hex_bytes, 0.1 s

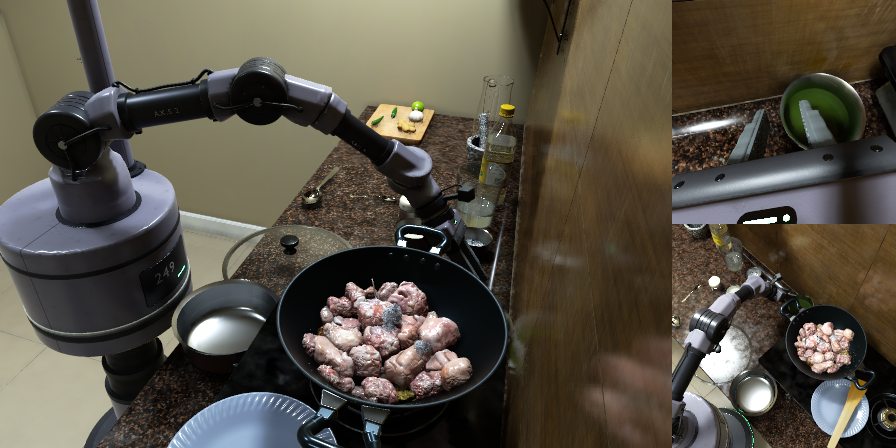R 288 662 798, 55 74 -38, -36 -21 -91, 40. Camera 764, 0 55 83, 100 -1 0

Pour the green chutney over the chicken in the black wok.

7EE800839800800800A24
